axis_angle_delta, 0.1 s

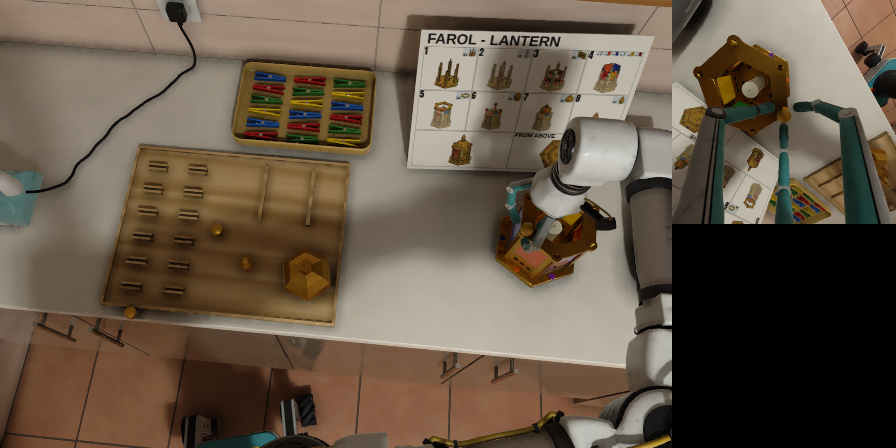R 372 -653 1065, 0 0 -100, -7 100 0, 33, tips 0 -23 199, 20 11 199, -20 11 199. Base. Camera 63 -264 2041, 36 -6 -93, -16 -99 0

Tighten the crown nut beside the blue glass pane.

position: 0.1 0.1 0.0; rotation: 0.00 -0.01 1.00 37.0; gripper: 3.3; thumb: 0.0 0.0 0.0; index: 0.0 0.0 0.0; middle: 0.0 0.0 0.0
base: 0.0 0.0 0.0
